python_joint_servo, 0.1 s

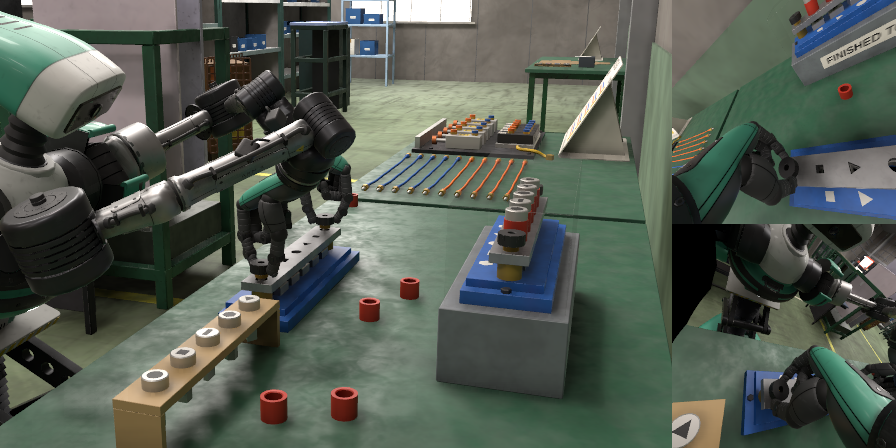R joints 119 20 -74 64 129 -114 -88, 537 -54 80, -1 0 -100, -85 53 1, 13, tips 15 26 124, 15 65 125, 6 44 70, -10 40 62, -21 39 56. L joints 146 57 -100 118 79 -93 81, 548 208 81, 0 0 -100, -92 -39 1, 14, tips 14 -25 124, 16 -64 124, 6 -43 70, -10 -40 62, -21 -40 56. Torso joints 81. Base. Camera 913 -1015 410, -26 93 -26, 96 28 0
right.servo_j([2.082, 0.346, -1.300, 1.115, 2.246, -1.984, -1.532])
right.gripper.move(0.013)
right.move_thumb(0.015, 0.026, 0.124)
right.move_index(0.015, 0.065, 0.125)
right.move_middle(0.006, 0.044, 0.070)
right.move_ring(-0.010, 0.040, 0.062)
right.move_little(-0.021, 0.039, 0.056)
left.servo_j([2.541, 1.003, -1.740, 2.066, 1.372, -1.625, 1.406])
left.gripper.move(0.014)
left.move_thumb(0.014, -0.025, 0.124)
left.move_index(0.016, -0.064, 0.124)
left.move_middle(0.006, -0.043, 0.070)
left.move_ring(-0.010, -0.040, 0.062)
left.move_little(-0.021, -0.040, 0.056)
torso.move(0.081)
base.move(0.000, 0.000, 0.000)

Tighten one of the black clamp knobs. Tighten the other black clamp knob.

right.servo_j([2.080, 0.372, -1.296, 1.148, 2.242, -1.947, -1.477])
right.gripper.move(0.000)
right.move_thumb(0.016, 0.039, 0.121)
right.move_index(0.017, 0.051, 0.121)
right.move_middle(0.006, 0.044, 0.067)
right.move_ring(-0.010, 0.040, 0.059)
right.move_little(-0.021, 0.039, 0.054)
left.servo_j([2.536, 1.020, -1.732, 2.070, 1.374, -1.598, 1.351])
left.gripper.move(0.000)
left.move_thumb(0.017, -0.045, 0.118)
left.move_index(0.018, -0.049, 0.119)
left.move_middle(0.006, -0.043, 0.067)
left.move_ring(-0.009, -0.040, 0.059)
left.move_little(-0.020, -0.041, 0.054)
